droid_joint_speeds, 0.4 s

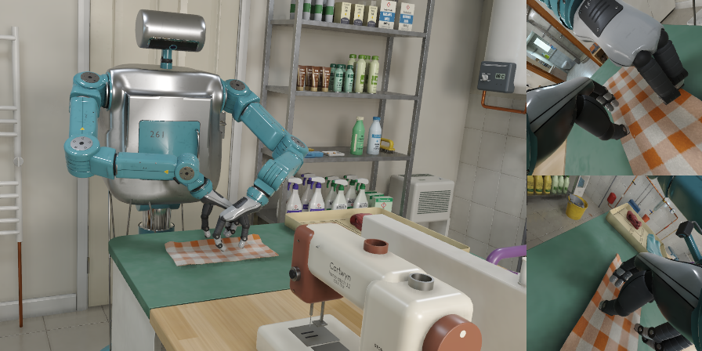R joints 63 15 -81 89 72 -55 -21, 405 71 903, 0 0 -100, 1 100 0, 42, tips 15 18 124, 21 75 125, 4 75 125. L joints 60 26 -64 75 87 -65 -54, 500 78 899, 1 0 -100, -2 100 0, 42, tips 15 -18 125, 21 -76 125, 5 -75 125. Torso joints 365. Base. Camera 1838 -492 1417, -88 43 -21, 42 90 7

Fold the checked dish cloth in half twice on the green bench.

[-0.02, -0.03, -0.01, -0.05, 0.00, 0.02, -0.04, 0.56, 0.000, 0.000, 0.000, 0.000, 0.000, 0.000, 0.000, 0.000, 0.000, -0.01, -0.04, 0.00, -0.08, 0.01, 0.00, -0.07, 0.56, 0.000, 0.000, 0.000, 0.000, 0.000, 0.000, 0.000, 0.000, 0.000, 0.000, 0.000, 0.000, 0.000]
